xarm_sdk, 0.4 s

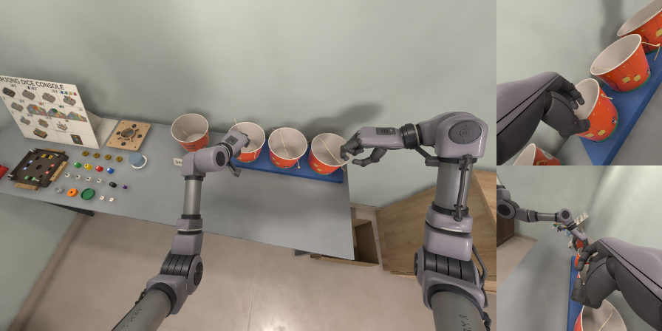R 500 -301 1105, -14 31 -94, 42 88 23, 5, tips 16 32 108, 22 61 110, 5 43 74, -11 40 66, -27 37 59. L 639 28 956, 32 -7 -94, -78 54 -31, 30, tips 15 -25 124, 22 -69 125, 5 -69 125, -13 -70 122, -33 -70 109. Base. Head 0 62. Camera 224 0 1596, 47 0 -88, 0 -100 0
right.set_servo_cartesian([500.3, -300.8, 1105.2, 166.3, -14.9, 158.1])
right.set_gripper_position(42)
right.move_thumb(15.8, 32.3, 108.2)
right.move_index(22.1, 60.8, 109.8)
right.move_middle(5.0, 43.4, 74.3)
right.move_ring(-11.3, 40.5, 66.2)
right.move_little(-27.0, 37.5, 59.5)
left.set_servo_cartesian([638.7, 28.1, 956.2, -161.9, 7.0, -122.3])
left.set_gripper_position(262)
left.move_thumb(15.3, -24.5, 124.4)
left.move_index(22.5, -69.2, 125.4)
left.move_middle(5.0, -68.9, 125.1)
left.move_ring(-12.8, -69.5, 121.8)
left.move_little(-33.0, -70.4, 109.1)
base.move(0.0, 0.0, 0.0)
head.move(0.1, 62.1)

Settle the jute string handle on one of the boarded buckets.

right.set_servo_cartesian([500.2, -300.6, 1105.1, 166.3, -14.9, 158.1])
right.set_gripper_position(44)
right.move_thumb(15.9, 32.3, 108.2)
right.move_index(22.0, 60.7, 109.8)
right.move_middle(5.0, 43.5, 73.9)
right.move_ring(-11.5, 40.4, 66.3)
right.move_little(-27.4, 37.3, 59.5)
left.set_servo_cartesian([612.4, 29.1, 1018.0, -162.2, 6.7, -131.2])
left.set_gripper_position(330)
left.move_thumb(15.3, -21.0, 124.4)
left.move_index(22.5, -73.2, 125.3)
left.move_middle(5.0, -73.4, 125.1)
left.move_ring(-12.8, -73.5, 121.8)
left.move_little(-34.0, -74.4, 109.1)
